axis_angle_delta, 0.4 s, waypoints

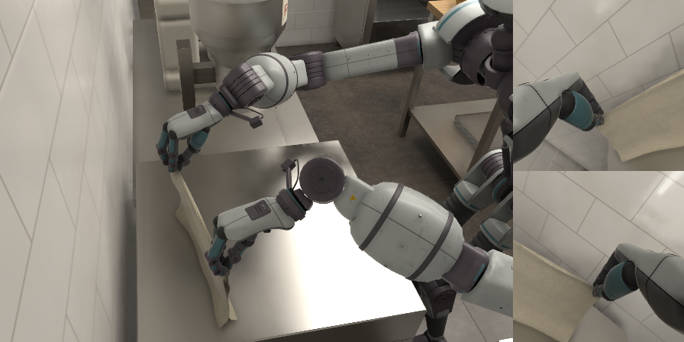R 943 66 1175, 38 10 -92, 89 22 40, 0, tips 19 46 155, 26 62 154, 6 59 154. L 869 370 1174, 38 10 -92, -89 -22 -39, 0, tips 20 -48 154, 26 -65 155, 6 -62 153. Camera 923 931 1917, -15 -73 -67, -98 19 1

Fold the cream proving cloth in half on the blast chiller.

right position: 3.6 2.7 2.0; rotation: 0.20 -0.94 0.29 4.8; thumb: 0.4 3.1 -1.2; index: 0.3 -1.8 -0.8; middle: 0.0 -0.7 -0.3
left position: 3.0 2.7 2.0; rotation: 0.21 -0.93 0.29 4.5; gripper: 0.0; thumb: 0.5 -2.8 -1.1; index: 0.3 2.2 -0.9; middle: 0.1 0.5 -0.3
